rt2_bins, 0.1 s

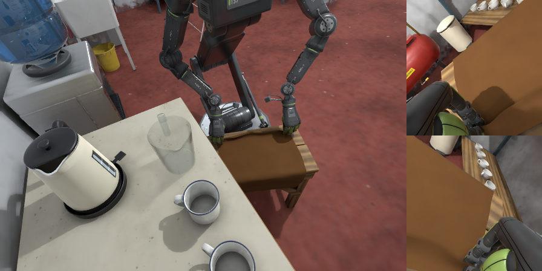R 260 -230 496, 1 2 -100, 88 -47 0, 0, tips 16 34 123, 21 46 124, 5 45 124, -13 47 121, -27 49 110. L 379 90 496, 1 1 -100, -94 33 -1, 0, tips 15 -38 125, 22 -50 125, 7 -49 126, -12 -47 122, -28 -49 110. Camera 898 -523 1375, -62 20 -76, 43 90 -12

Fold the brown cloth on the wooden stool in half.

0 126 128 139 127 128 128 255 128 129 127 128 128 128 128 128 128 128 128 128 128 128 128 126 128 139 128 128 128 255 128 128 128 128 128 128 128 128 128 128 128 128 128 128 128
